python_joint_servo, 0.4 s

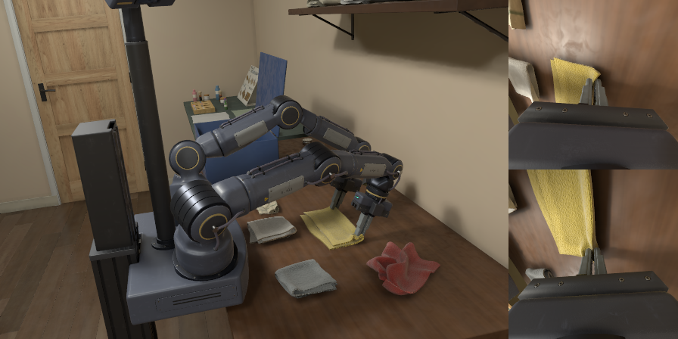R joints -20 92 0 23 -10 94 -65, 557 46 29, -40 0 -92, 92 1 -40, 4. L joints -3 72 -25 50 1 82 84, 557 257 29, -41 0 -91, 91 0 -41, 4. Torso joints 546. Base. Camera 20 -1136 711, 17 93 -33, 97 -21 -8
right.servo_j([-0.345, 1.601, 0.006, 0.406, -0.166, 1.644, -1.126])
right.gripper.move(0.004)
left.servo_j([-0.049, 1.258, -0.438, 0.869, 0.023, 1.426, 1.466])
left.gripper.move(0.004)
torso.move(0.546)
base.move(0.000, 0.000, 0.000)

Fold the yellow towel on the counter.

right.servo_j([-0.346, 1.594, 0.006, 0.411, -0.166, 1.646, -1.125])
right.gripper.move(0.024)
left.servo_j([-0.051, 1.251, -0.438, 0.871, 0.023, 1.431, 1.466])
left.gripper.move(0.024)
